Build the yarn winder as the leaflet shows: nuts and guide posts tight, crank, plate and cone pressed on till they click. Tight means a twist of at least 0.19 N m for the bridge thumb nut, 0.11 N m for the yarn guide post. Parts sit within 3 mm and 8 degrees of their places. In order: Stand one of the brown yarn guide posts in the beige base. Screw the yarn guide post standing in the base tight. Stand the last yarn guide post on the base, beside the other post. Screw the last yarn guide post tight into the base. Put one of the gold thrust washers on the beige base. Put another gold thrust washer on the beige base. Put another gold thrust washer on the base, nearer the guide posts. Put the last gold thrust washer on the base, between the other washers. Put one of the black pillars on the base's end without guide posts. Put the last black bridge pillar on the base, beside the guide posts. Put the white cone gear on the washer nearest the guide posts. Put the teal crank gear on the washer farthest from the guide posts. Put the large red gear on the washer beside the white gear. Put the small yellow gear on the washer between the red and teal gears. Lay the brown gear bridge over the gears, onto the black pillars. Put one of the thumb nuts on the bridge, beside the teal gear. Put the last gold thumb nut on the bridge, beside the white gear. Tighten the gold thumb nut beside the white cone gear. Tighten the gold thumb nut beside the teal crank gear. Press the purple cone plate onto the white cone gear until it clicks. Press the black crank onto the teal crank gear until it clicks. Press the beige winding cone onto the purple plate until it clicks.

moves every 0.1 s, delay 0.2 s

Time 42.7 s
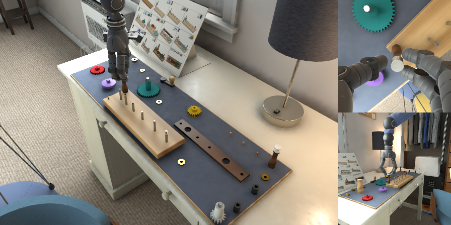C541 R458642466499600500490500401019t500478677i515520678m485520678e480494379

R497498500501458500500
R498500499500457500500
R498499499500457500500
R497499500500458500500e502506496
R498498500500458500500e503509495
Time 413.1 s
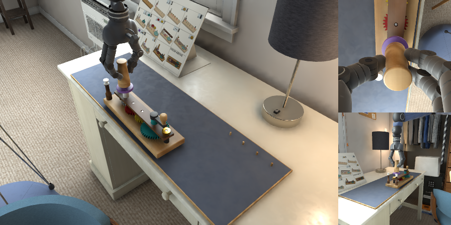C541 R463627447495600502421497439024t500477676i515523678m485523678e480501347

R498504501
R498504500
R498502500
R498499500
R498496500
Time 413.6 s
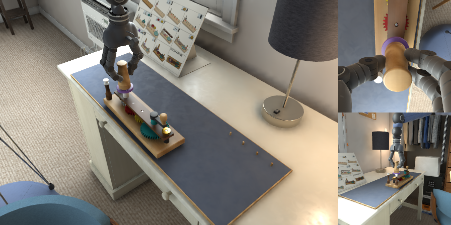C541 R462629447495600502420498439024t500476676i515523678m485523678e480501347

R498494500
R498494500
hold
hold
hold
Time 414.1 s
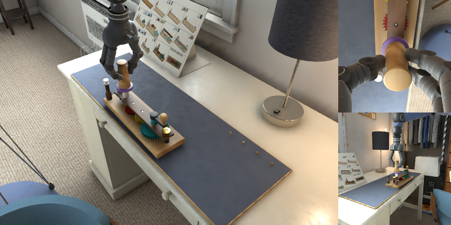C541 R462627447495600502420497439024t500476676i515523678m485523678e480501347

R499501501e500499500
R498503501
hold
R498498501t500513496i500490497m500490497
Rt500504499i500496499m500496499
Rt500499500i500501500m500501500
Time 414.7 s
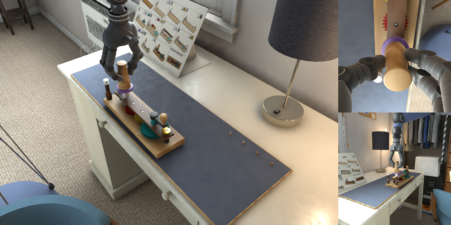C541 R462629447495600502421497439024t500476676i515523678m485523678e480500348

Rt500498500i500502500m500502500
R499498500t500497500i500503500m500503500
Rt500496500i500504500m500504500
Rt500494500i500507500m500506500
Ri500505500
hold
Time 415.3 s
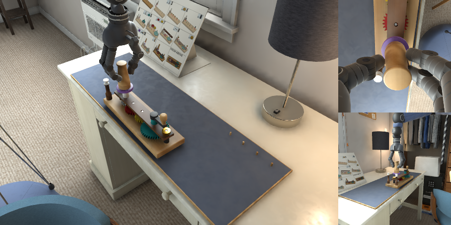C541 R462628447495600502421497439032t500472677i515527678m485527678e480500348

hold
hold
hold
R498489500
R499478500t500496500i500504500m500504500
R502466499t500488500i500512500m500512500
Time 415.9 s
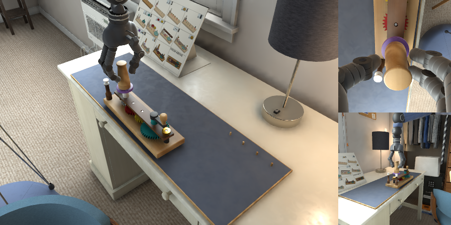C541 R462627447495600502421497439042t500467677i515532678m485531678e480499347

R508459498500500499500t500480500i500520500m500520500
R523461493500500498500t500480500i500520500m500520500e489479484
R537468487499500498500
R540475487498500498500
R536480489498500498500
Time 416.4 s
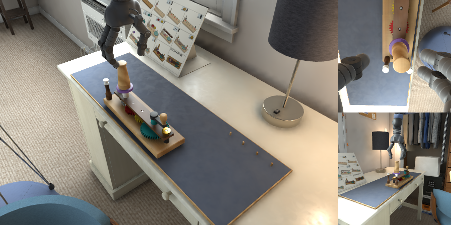C541 R470610445497600502421499439082t500447677i515552678m485551679e476491342

R527485492499500498500
R518488495
R508493498
hold
hold
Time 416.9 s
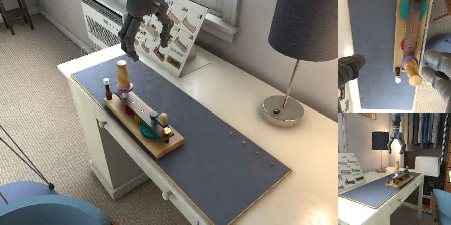C541 R486601440499600501421500439089t500443677i515555678m485555678e473487336

hold
hold
R498499500
hold
hold
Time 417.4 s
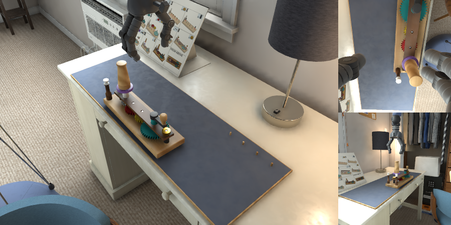C541 R486602440499600501421500439089t500443677i515555678m485555678e473487336

hold
hold
hold
hold
hold
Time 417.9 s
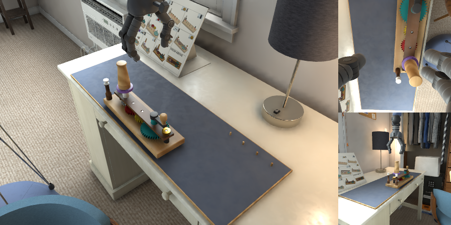C541 R486602440500600501421500439089t500443677i515555678m485555678e473487336

done
